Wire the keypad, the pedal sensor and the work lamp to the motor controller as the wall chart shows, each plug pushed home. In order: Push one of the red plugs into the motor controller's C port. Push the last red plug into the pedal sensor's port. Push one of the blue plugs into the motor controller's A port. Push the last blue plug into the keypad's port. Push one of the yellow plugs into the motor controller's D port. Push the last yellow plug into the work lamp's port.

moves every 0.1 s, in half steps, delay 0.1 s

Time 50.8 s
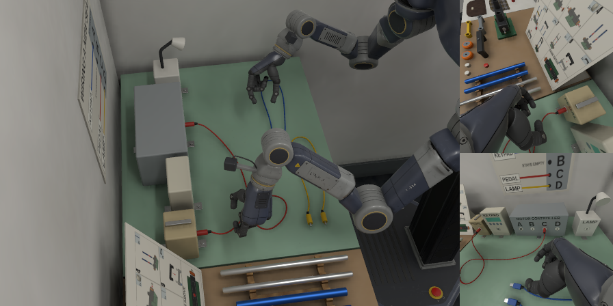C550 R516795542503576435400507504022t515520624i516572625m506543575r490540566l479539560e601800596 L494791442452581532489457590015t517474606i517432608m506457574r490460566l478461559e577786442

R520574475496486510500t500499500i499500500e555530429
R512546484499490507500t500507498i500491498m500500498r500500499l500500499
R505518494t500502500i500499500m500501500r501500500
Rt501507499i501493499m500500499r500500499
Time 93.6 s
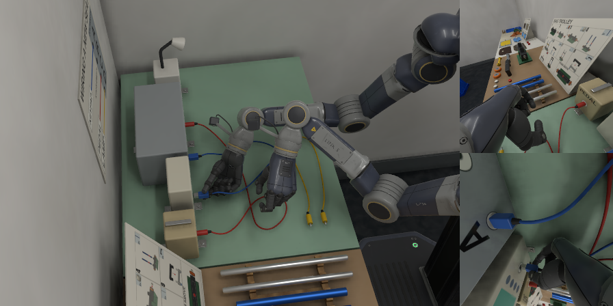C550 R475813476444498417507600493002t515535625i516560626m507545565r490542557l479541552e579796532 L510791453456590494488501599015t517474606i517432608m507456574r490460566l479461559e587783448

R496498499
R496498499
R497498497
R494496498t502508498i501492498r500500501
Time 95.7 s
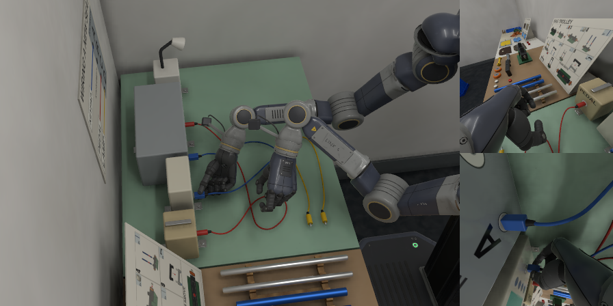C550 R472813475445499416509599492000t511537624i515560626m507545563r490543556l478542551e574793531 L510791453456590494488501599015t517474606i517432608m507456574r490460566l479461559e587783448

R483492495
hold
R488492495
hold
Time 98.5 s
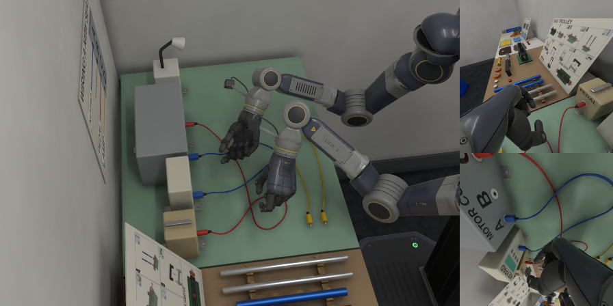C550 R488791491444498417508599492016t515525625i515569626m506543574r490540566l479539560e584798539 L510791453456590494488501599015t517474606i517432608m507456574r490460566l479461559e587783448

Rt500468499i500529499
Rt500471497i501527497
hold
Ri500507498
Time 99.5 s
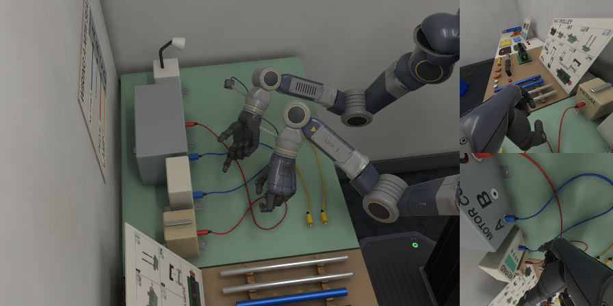C550 R488791491444498417508599492071t515488623i515604624m506543574r490540566l479539560e584798539 L510791453456590494488501599015t517474606i517432608m507456574r490460566l479461559e587783448

B500489500
B500477500
B500466500
B499456500
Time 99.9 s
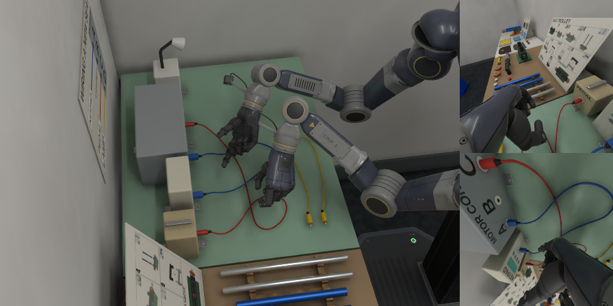C550 R487791496444498417508599493071t515488623i515604624m506543574r490540566l479539560e584798544 L509791458456590494488500599015t517474606i517432608m507456574r490460566l479461559e587783453

R502500507 B499449500
B499445500
B499443500
B499443500
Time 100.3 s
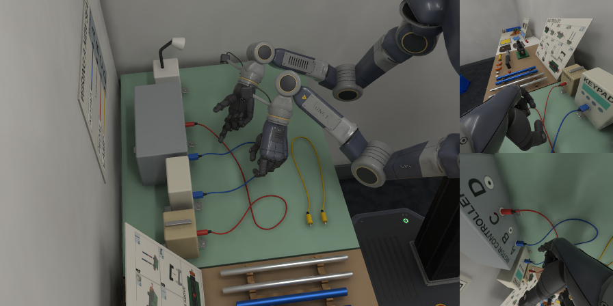C550 R484791524444498417508599492071t515488623i515604624m506543574r490540566l479539560e581798572 L506791486456590494488501599015t517474606i517432608m507456574r490460566l479461559e583783481

B500446499
B500451499
B500459500
B499469500
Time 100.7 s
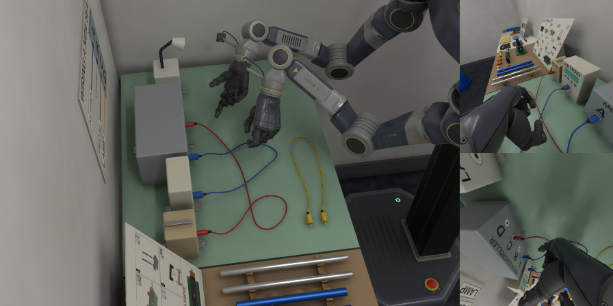C550 R481792544444498417508599492071t515488623i515604624m506543574r490540566l479539560e578798589 L503791506456590494488501599015t517474606i517432608m507456574r490460566l479461559e581783499

B499480500
B500491500
hold
hold
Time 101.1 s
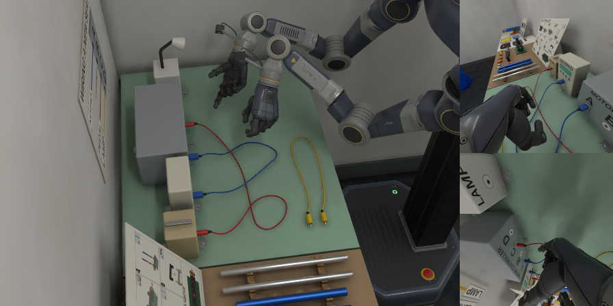C550 R481791551444498417508599492071t515488623i515604624m506543574r490540566l479539560e577798599 L503791513456590494488501599015t517474606i517432608m507456574r490460566l479461559e580783508

hold
hold
R503498503 L503498503
hold
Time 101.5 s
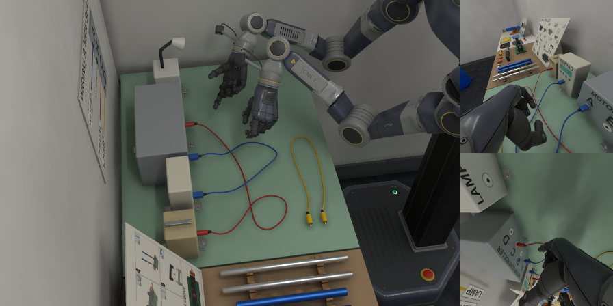C550 R481791551444498417508599492071t515488623i515604624m506543574r490540566l479539560e577798599 L503791513456590494488501599015t517474606i517432608m507456574r490460566l479461559e580783508

hold
hold
hold
R512500484511488502500t500506501i500498501 L517500478513502509500e525526496
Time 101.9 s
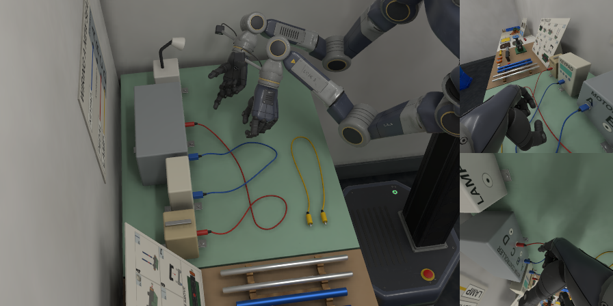C550 R481791551444498417508599492071t515488623i515604624m506543574r490540566l479539560e577798599 L503791513456590494488501599015t517474606i517432608m507456574r490460566l479461559e580783508

R524500467522476506500t500515501i500489501 L537500452528502517500e556552491
R534500453529468510500t500515499i500488501 L559500427532500521500e576560490
R539500444533462511500t500513495i500488497 L572500409531500519500e583556491
R544502438535460512500t500511489i500489489 L579500399525498517500e576550474
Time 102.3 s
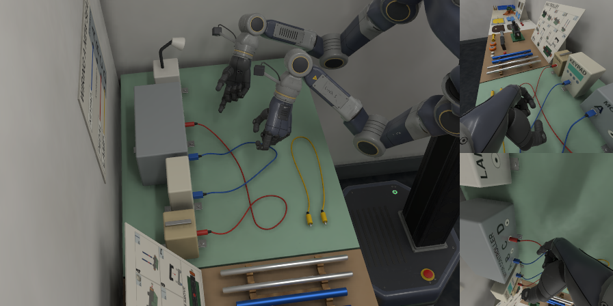C550 R488793541465514407501599514048t515504623i515591625m506543574r490540566l479539560e573795599 L513791499444582514491477597015t517474606i517432608m507456574r490460566l479461559e596796506

R547502432535458515500t501511484i501487482 L580502397522496514500
R549504426535458518500t501510487i501489486 L579502399523498513500
R552506423534458519500t501512492i501490492 L579504399523498513500
R553508422532458521500t501510497i501490498 L579504399522496511500
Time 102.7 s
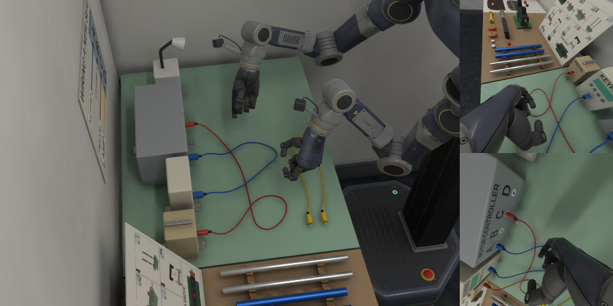C550 R498795528488533406484592535029t516516608i516577608m506543574r490540566l479539560e568792598 L528791480436573526493461592015t517474606i517432608m507456574r490460566l479461559e606803497

R556510419531460522500t501505499i501495499e471482482 L579504402522496511500
R559512418530460524500t500501500i501495500e470480479 L579504402523496510500
R560512420528458525500 L580504403525496511500
R559512418526458528500 L579506404529494512500
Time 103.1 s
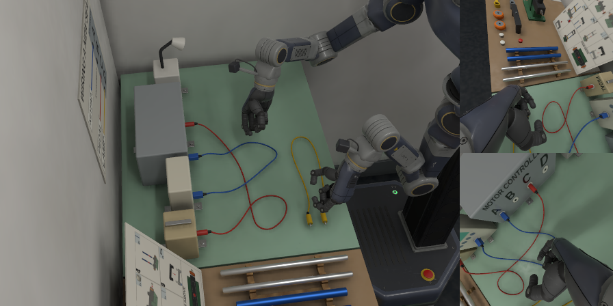C550 R513799509511557419451575546018t517523607i517568608m506543574r490540566l479539560e561787592 L548792455429560537494442582015t517474606i517432608m507456574r490460566l479461559e623809482

R560514417524460530500t500503500i500499500 L575506412532492512500
R559516418522460530500t500502499i500497499r500500499l500500499e475480459 L556504437531494514500
R557518420520460531500t500501500i499500500r500499500l501500500e476478458 L532504464526494513500
R555518426519460533500t500502499i500497499r500500499e482482454 L513502485516496506500
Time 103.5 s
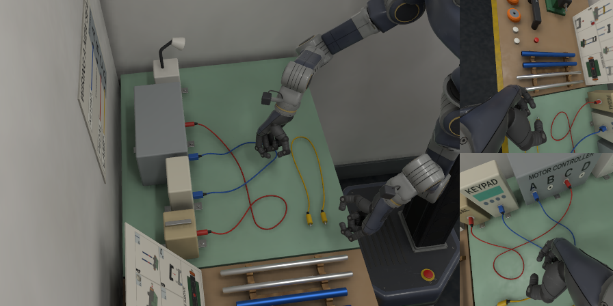C550 R526803491519574435423552537015t517525606i517566607m506543574r490540566l479539559e555783582 L560793440421543544497425566015t517474606i517432608m507456574r490460566l479461559e625809480

R555520429516460536500t501501500i500501500r500500501e486484456
R553524434514460536500i500501500
R552524439511460536500 L503498503
R546524445509460538500
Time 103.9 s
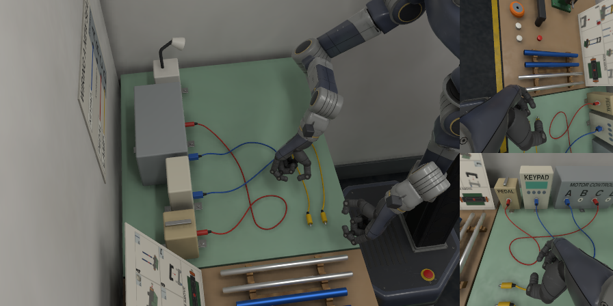C550 R537809476514586450404524514014t518526606i517567607m506543574r490540566l479539560e553780573 L560793440421541545497423564015t517474606i517432608m507456574r490460566l479461559e624809480

R541524451508462536500e497490473
R534524458505470531500e499494477 L500498503
R528524469501480523500e502500483
R517516483501488511500
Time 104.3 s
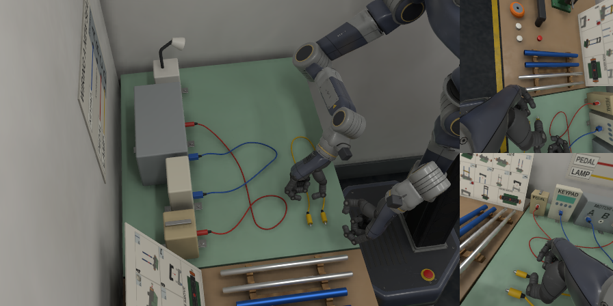C550 R544815467504590457400501492014t518526606i517568607m506543574r490540566l479539560e553779567 L560793440421541545497424564015t517474606i517432608m507456574r490460566l479461559e623809481

hold
hold
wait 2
R501500501
L500500506
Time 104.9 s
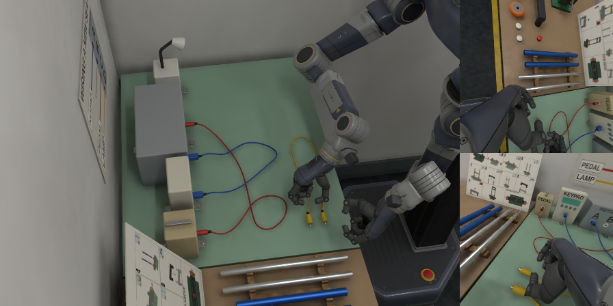C550 R544815466504590457401500490014t518526606i517568607m506543574r490540566l479539560e553779567 L560793440421541545497424564015t517474606i517432608m507456574r490460566l479461559e623809481

R500500503
hold
L501498501
hold
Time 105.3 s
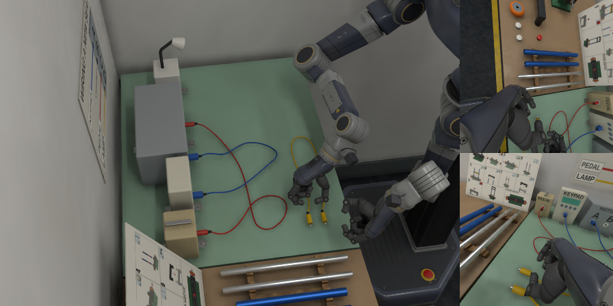C550 R544815466504590457401500490014t518526606i517568607m506543574r490540566l479539560e553779567 L560793440421541545497424564015t517474606i517432608m507456574r490460566l479461559e624809480

R503506497
R502522486t500504499i501496499m500500499r500500499l500500499
R503532479t500501500i500499500m500500501l499500500
R504534480t500504499i501496499m500500499r500500498l500500499
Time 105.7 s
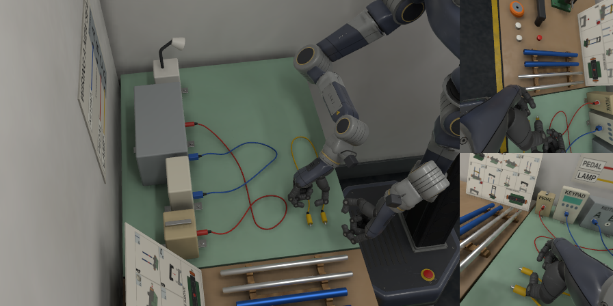C550 R544818465504590457401500490014t518527606i518567607m506543574r490540566l479539560e554780566 L560793440421541545497424564015t517474606i517432608m507456574r490460566l479461559e624809480

R505530486t500501501i500499501m500500501r500500501l500500501
R502526494499498499500t500502500i500498500m500501500r499500500l501500500
R500520500t500500501i500500501r500500501
R493512502499500501500
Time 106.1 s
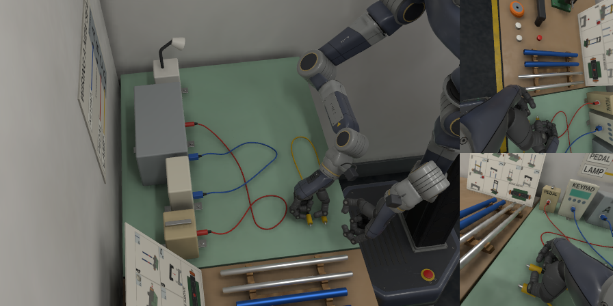C550 R545825461505590457401500489009t518530606i518564607m506543574r490540566l479539560e556782563 L560793440421541545497424564015t517474606i517432608m507456574r490460566l479461559e624809480

R490512502m500500501e497496500
R489514501i499500500
R490516502t498500500
R497516500t497500500
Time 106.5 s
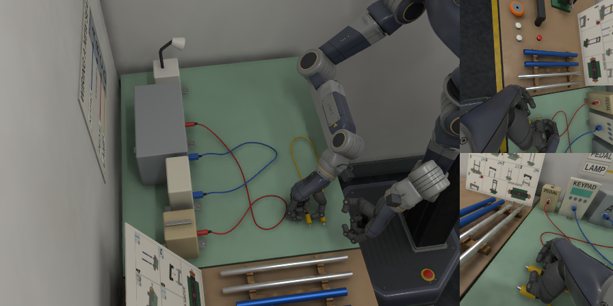C550 R542826461505590456401500489010t519529606i518565608m506544574r490540566l479539560e556781564 L560793441421541545497424564015t517474606i517432608m507456574r490460566l479461559e624809480

Rt497505500i500495500
Ri501495500
Rt500504500
Rt500501500i500495500
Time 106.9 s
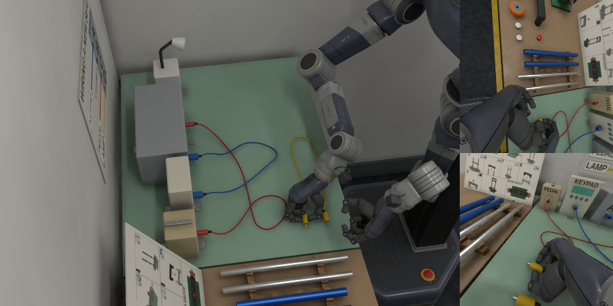C550 R541828461505590456401500489005t517533606i518562608m506543574r490540566l479539560e556782564 L560793440421541545497424564015t517474606i517432608m507456574r490460566l479461559e624809480

R500502503t500498500i500499500
Rt501502498i501495497m500500498r500500498l500500499
Rt501507496i502493496m500500497r500500497l500500497
Rt501509495i502491495m500500497
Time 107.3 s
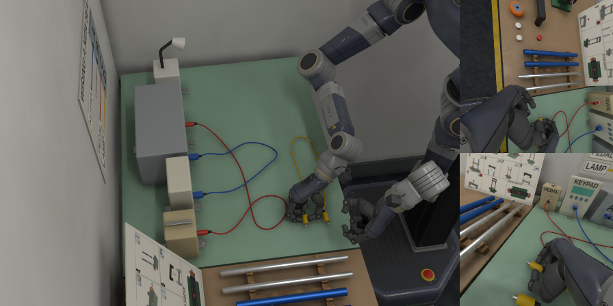C550 R541828461505590456401500489003t518533605i519559607m506543573r490540565l479539559e556782564 L560793440421541545497424564015t517474606i517432608m507456574r490460566l479461559e624809480

Rt500510496i501491496m500500497r500500497l501500497
Rt500507498i500494498m500500497r500500497l501501497
Rt500503500i500497500m500500497
Rt501504499i501496499m500500497r500500497l500500498
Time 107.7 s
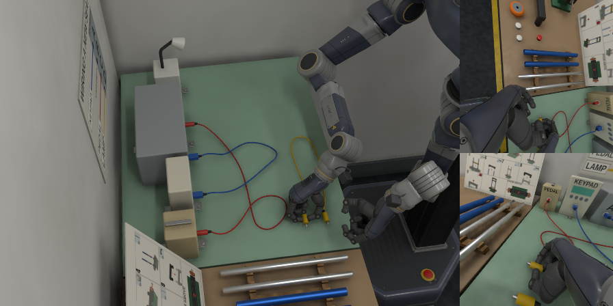C550 R541828461505590456401500489001t518535605i518558607m506544570r491540562l479539556e556782564 L560793440421541545497424564015t517474606i517432608m507456574r490460566l479461559e624809480

Rt501506498i501494498m500500497r500500497l500500498
R499488504t501507497i501492496m500500497l500500498
R494458513501504499500t501509496m500500497r499501498l500501498
R482434532501512493500t501505498i501494497m500500497
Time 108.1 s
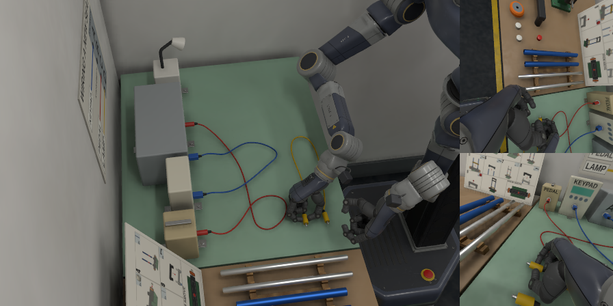C550 R541827461505590456401500489001t518534606i518558608m506544566r491540558l479540553e556782564 L560793440421541545497424564015t517474606i517432608m507456574r490460566l479461559e624809480

R467428556499528483500t501504498i501496498m500501498r499501499l500501499e480482525
R452434578499540477500t500505498i501495497r500501499e482484532
R440448591498546475500t500506497i501494497m500501499l500501499e488494543
R434462599497546473500t500508497i501492496r500501499e495500551
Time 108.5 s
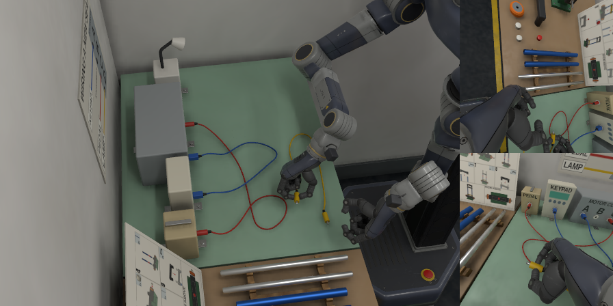C550 R533811475506589455402513513002t518534606i518558608m506544563r490541557l479541552e552779572 L560793440421541545497424564015t517474606i517432608m507456574r490460566l479461559e624809480

R430470603496542475500t501509496i502492495r500502499e501504557
R430478603493540478500i502491495e505506558
R431486605492538479500e508508558
R430492603490538481500t502506497i501494497e512508553 Le504500498
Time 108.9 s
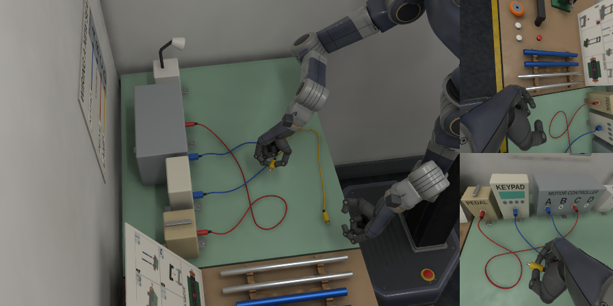C550 R519806494507586449413529539002t517535606i519558607m506545563r490543556l478542551e552780582 L560793440421541545497424564015t517474606i517432608m507456574r490460566l479461559e624809480

R428498602492536482500t501503498i500497498e513506549
R430502601490536484500e514506544
R430504603488538484500e514506542
R428508602486538485500t501503499e514504536
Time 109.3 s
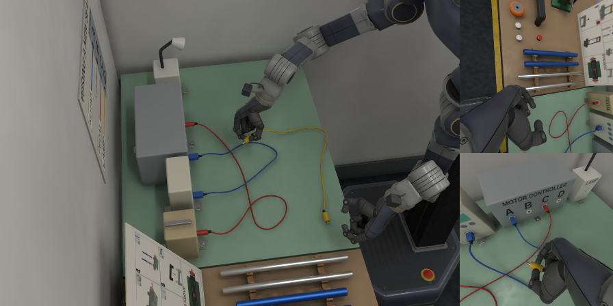C550 R503805516503581442432545558002t518535605i518559607m506545563r490543556l478542551e555781593 L560793440421541545497424564015t517474606i517432608m507456574r490460566l479461559e624809480

R427512598485538487500e512500529
R425514594482540487500e507498522
R425518591479544487500e502496515
R426520584478546489500t500505498i501495498e498494509
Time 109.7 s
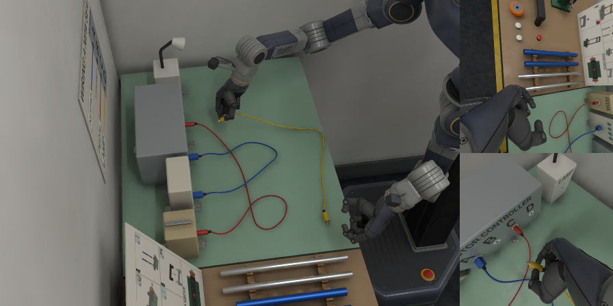C550 R486808538493573432457559568003t518534606i518559607m506545563r490543556l478542551e558782600 L560793441421541545497424564015t517474606i517432608m507456574r490460566l479461559e625809480

R433522566477546490500t500506497i501494497e496494502
R446524546478540494500t500507497i501493497
R458522527484530497500t501508496i502492496
R471518512490520499500t502509496i502491496
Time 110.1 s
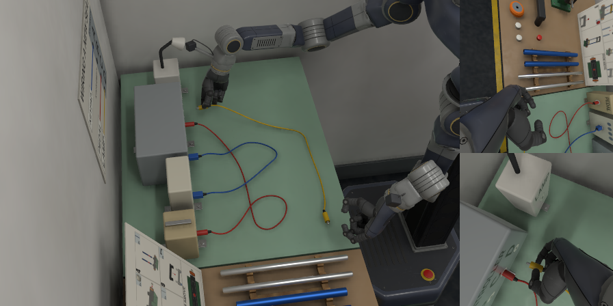C550 R469813553473561425487575565002t517534605i518558607m506545563r490543556l478542551e557781600 L560793441421541545497424564015t517474606i517432608m507456574r490460566l479461559e624809480

R486506504t501508496i501492496
R499500501500502500500t501507497i500493497
Rt501503499i500496498
Ri501497498
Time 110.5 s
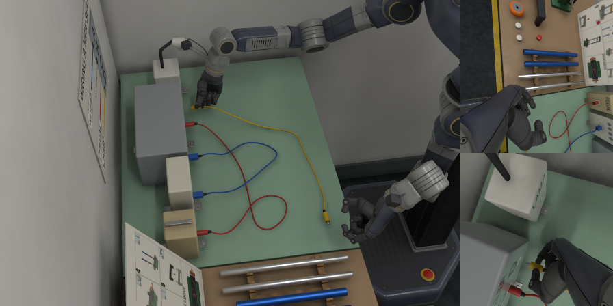C550 R466815554469559425492577564002t517535605i518558607m506545563r490543556l478542551e557780600 L560793441421541545497424564015t517474606i517432608m507456574r490460566l479461559e624809480

hold
Ri501496498
R503498497
hold
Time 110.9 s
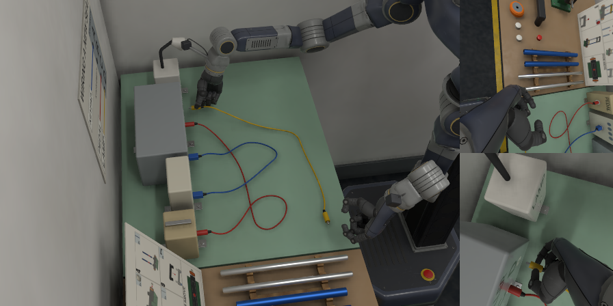C550 R466815554469559425492577564002t518534606i519558607m506545563r490543556l478542551e557780600 L560793441421541545497424564015t517474606i517432608m507456574r490460566l479461559e624809480

hold
hold
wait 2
R493498502500498497500
R485498502500496494500
